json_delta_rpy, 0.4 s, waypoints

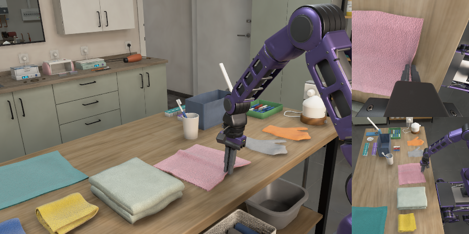R 485 -100 19, 10 1 -99, -99 -9 -10, 5. Camera -108 663 554, 70 -63 -33, -68 -74 -4

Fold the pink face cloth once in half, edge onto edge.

{"arm": {"position": {"x": 1.4, "y": 0.9, "z": 1.2}, "rotation": {"roll": -0.2, "pitch": 1.9, "yaw": 0.0}, "grip": 0.00}}
